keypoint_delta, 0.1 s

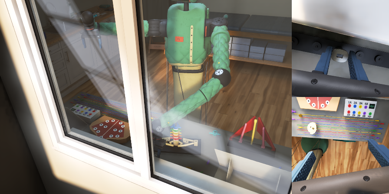R -434 707 1863, 0 100 0, -98 0 22, 110. L -28 1257 1291, -13 97 -23, -87 0 49, 34. Base. Camera 2097, -4 53 85, 100 7 0

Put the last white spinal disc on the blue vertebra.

R500500500499501500499500500 L500489499529500484470500517 B500500500
